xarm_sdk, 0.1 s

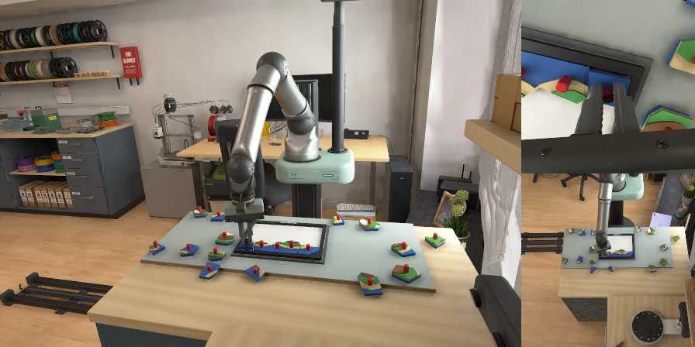R 598 -102 49, 0 0 -100, 30 -95 0, 10. Base. Camera 1441 170 544, -92 -24 -31, -23 97 -6
arm.set_servo_cartesian([598.2, -101.9, 48.6, 180.0, 0.2, 17.7])
arm.set_gripper_position(81)
base.move(0.0, 0.0, 0.0)

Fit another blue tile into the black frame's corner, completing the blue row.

arm.set_servo_cartesian([599.1, -101.6, 44.6, 180.0, 0.2, 17.7])
arm.set_gripper_position(3)
base.move(0.0, -0.1, 0.0)
